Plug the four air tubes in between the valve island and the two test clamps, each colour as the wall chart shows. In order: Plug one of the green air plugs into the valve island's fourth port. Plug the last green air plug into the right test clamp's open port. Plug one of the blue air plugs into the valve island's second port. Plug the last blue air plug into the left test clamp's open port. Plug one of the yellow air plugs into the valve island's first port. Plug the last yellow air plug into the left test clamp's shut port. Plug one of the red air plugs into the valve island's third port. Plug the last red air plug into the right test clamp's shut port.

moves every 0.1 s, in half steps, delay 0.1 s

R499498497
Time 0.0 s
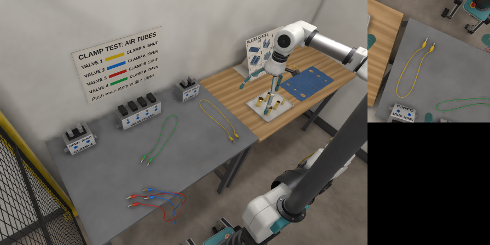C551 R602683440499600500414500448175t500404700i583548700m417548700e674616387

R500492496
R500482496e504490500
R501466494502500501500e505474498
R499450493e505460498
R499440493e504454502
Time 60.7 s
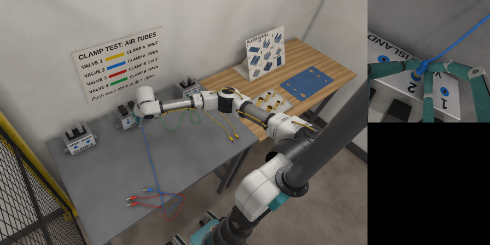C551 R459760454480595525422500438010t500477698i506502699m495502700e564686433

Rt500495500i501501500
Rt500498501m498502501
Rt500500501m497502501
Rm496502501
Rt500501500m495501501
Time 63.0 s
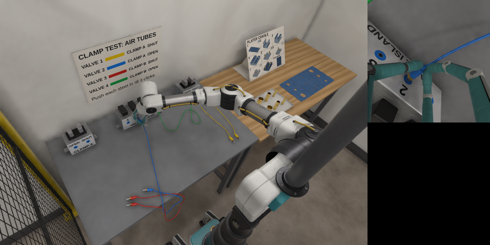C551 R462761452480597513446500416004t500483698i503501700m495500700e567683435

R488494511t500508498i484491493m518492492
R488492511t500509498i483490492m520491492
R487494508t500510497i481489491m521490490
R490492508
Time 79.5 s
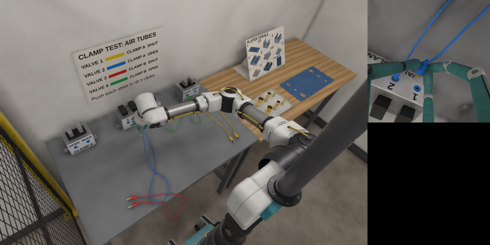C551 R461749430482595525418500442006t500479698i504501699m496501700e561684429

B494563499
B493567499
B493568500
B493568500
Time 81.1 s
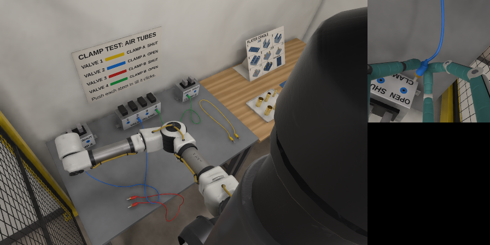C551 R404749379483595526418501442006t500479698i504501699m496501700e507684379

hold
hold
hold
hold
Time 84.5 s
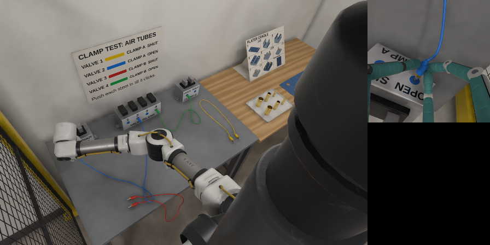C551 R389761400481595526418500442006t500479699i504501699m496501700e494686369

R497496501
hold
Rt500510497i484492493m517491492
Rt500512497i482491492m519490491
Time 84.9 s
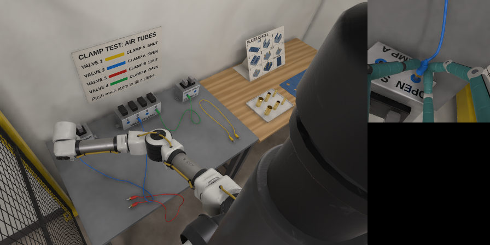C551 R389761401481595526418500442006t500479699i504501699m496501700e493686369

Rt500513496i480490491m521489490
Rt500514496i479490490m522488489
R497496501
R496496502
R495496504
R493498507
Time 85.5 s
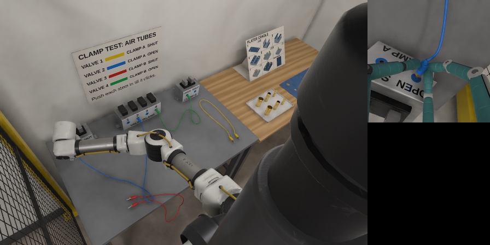C551 R388760401481595526418500443006t500480698i504500699m497501700e493686368

hold
hold
hold
hold
Rt500493500i503504501m496504500
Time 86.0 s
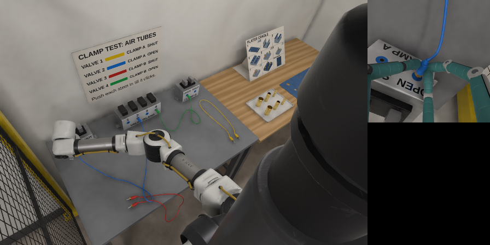C551 R388761402481595526418500442006t500480698i504500699m497501700e492685368

Rt500494500
Rt500494499m496503500
Rt500496500m494503501
Rt500499500m493503501
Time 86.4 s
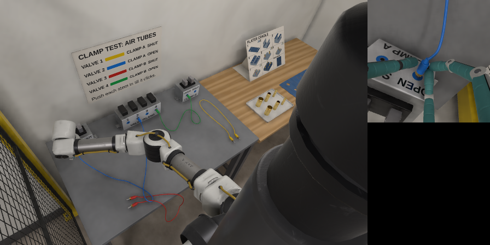C551 R388760402481595526418500442014t500473698i508504700m496503699e492685368

Rm492503501
Rm491503502
R498496499m489504503
Rm489503503
Rm489503503
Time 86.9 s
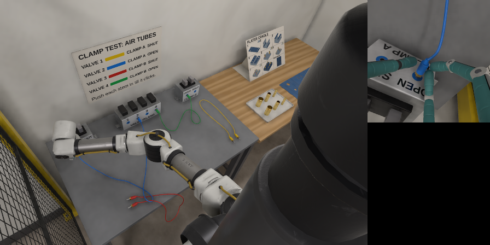C551 R388761402481595527418500442016t500472698i507504700m494503699e492685368

Rm488503503
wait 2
R502496497499484497500t500502501i495497499m504498500
R507494490496470495500
R511494486493458493500t500502501
R514496483493456493500t500504501e515486517
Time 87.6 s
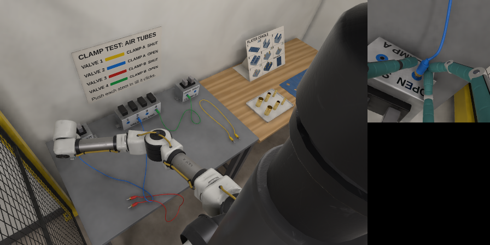C551 R388760402480595525423500436012t500474699i505503700m495502700e493685369

R514496485493458493500
R511498486494464494500t500505500
R509500489496474495500t500506500i496499500
R509500494t500501500i495498500m506498500
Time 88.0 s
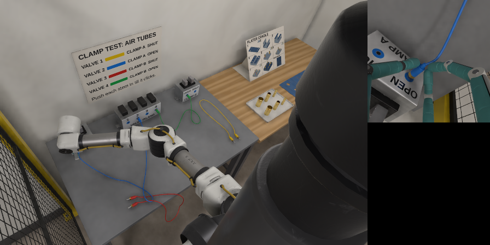C551 R390760399479597516441500419009t500478700i505502700m495502700e496683372

R507500500i494497499m506497499
R505502503t500505499i495497498m506498498
R500502504t500510497i489494494m512495494
R496500507t500514496i483491491m518492491
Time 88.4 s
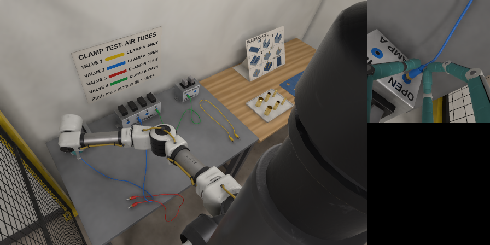C551 R391761399479597513446500416006t500481700i504501701m495501701e497683372

R493496507t500509497i486492493m515494493
R492494509t500505499i488493495m511496496
R489494510t500505499
R488494511i488493495m510496496
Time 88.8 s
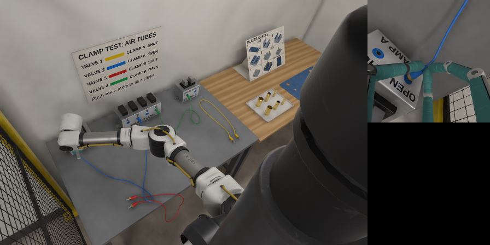C551 R391761400480597513446500416002t500486698i504503700m497500700e495683371

R488492511
R488492511t500506499i485491494m512494495
R488492511t500507498i484490493m513493494
R488492507t500508497i483489492m514493493
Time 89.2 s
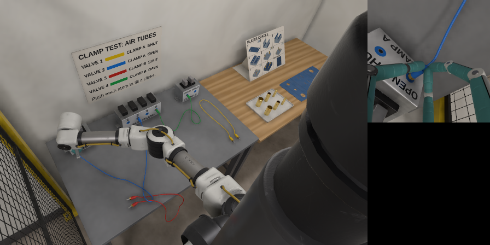C551 R390760401480597513446500416002t500486698i505504701m497500700e494682370

R490492508t500509497i481488491m516492492
R488492507t500510497i480488491m517491492
Rt500511496i479487489m518491491
R491492506
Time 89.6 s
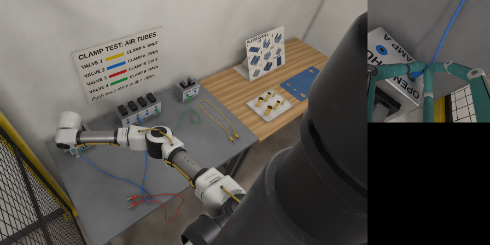C551 R390760401480597513445500416001t500486698i505503701m498500699e492682369

R497492498
R503494492i479487490
R504494491
hold
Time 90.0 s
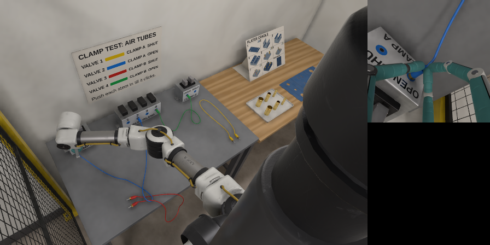C551 R390760401480597513445500416002t500486698i504503700m498500699e494682370

Rm518492492
Rt500505499i487493495m511497496
Rt500504499i488493495m510498496
Rt500502500i489494496m510499497
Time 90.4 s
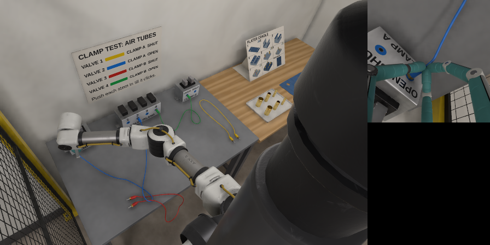C551 R390760400479597513446500416001t500488697i503501700m497498699e495683371

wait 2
R502496497m510498496
Rt500503499
hold
Ri489495495
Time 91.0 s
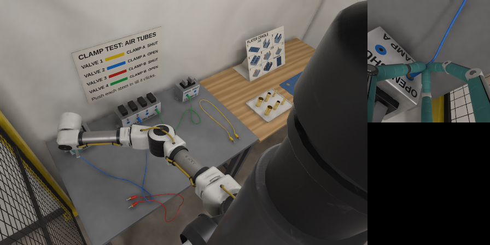C551 R390759400479597513446500416001t500488698i504501701m496497700e495682372

Rt500502500
hold
Rt500497499i503503500m498506500
hold
Rt500495499i503503499m497506500
Rt500492502
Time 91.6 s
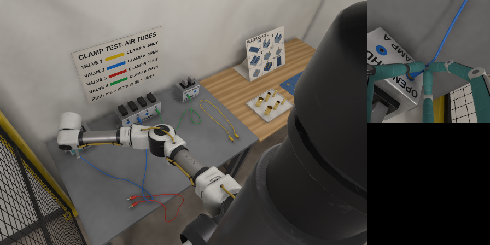C551 R391759400479597513446500416006t500486697i506504701m494503700e495682372

Rt500490502
Rt500491502
Rt500493501
hold
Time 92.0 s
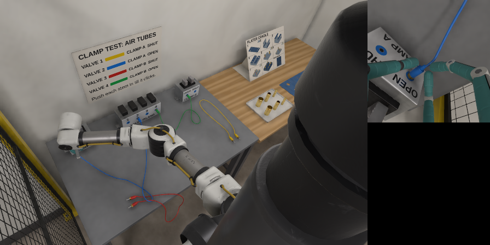C551 R391759400479597513446500416016t500474699i507504700m493504699e495682372

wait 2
R502492494
R504484491
R510466485
R519452479
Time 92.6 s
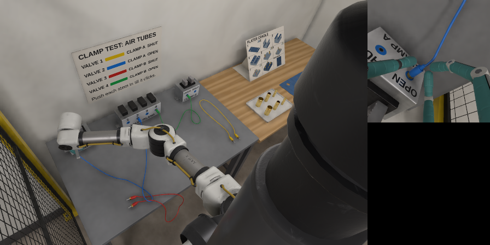C551 R391759400479597513446500416017t500471699i507504700m493504699e496682372

R534448481500508500500
R553458489500520500500
R579476503500538500500e565498540
R600490515500552500500e583506542
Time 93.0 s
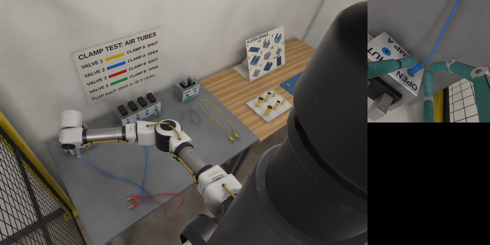C551 R396751397480597515442500418017t500471699i507505700m493504699e502680377

R618498524500562500500e590510541
R626502527498566499500
R629502529500566500500
R627502528500568500500
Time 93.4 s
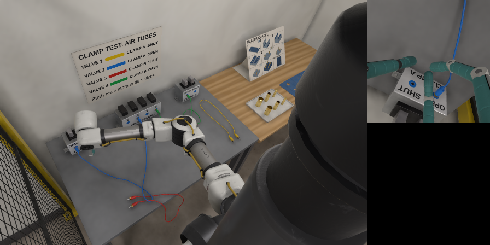C551 R415750401485597521418500442017t500471699i507505700m493504699e517682384

R627502528501568498500
R627502528501568498500
R627502528501568498500
R627500528501568498500e584504509
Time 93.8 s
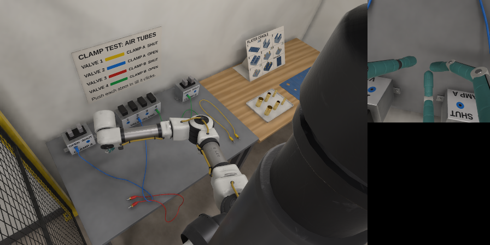C551 R438751407494597525402500479017t500471699i507505700m493504699e533685388

R627500528501568498500
R626500529501568498500
R627500532501568498500
R627500532499568497500
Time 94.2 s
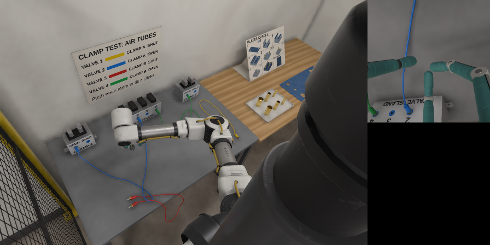C551 R460751413505596526402499520017t500471699i507505700m493504699e548686389

R626498534500568500500
R627500532501568498500e583492494
R629498533501568498500
R629498533501568498500
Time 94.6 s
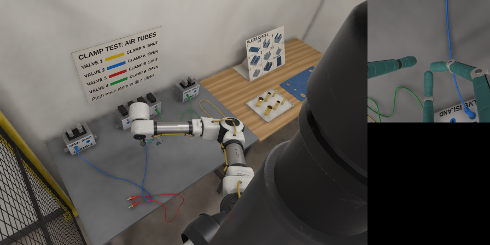C551 R483752419515596522418500557017t500471699i507505700m493504699e563686388

R629498533499570497500
R630500534499568497500
R631500533501568498500
R631500533501568498500
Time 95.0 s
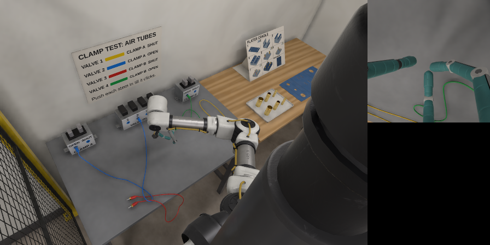C551 R506752425523596514448500585017t500471699i507505700m493504699e577684386

R631500530501568498500
R630500531501568498500e569474478
R630500531501568498500
R630498534501568498500
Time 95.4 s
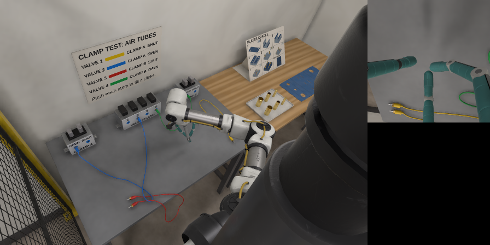C551 R529753430528596504486500599017t500471699i507505700m493504699e590681382

R631498533500568500500
R631500533498568499500
R632500531499568497500
R630498531501568498500
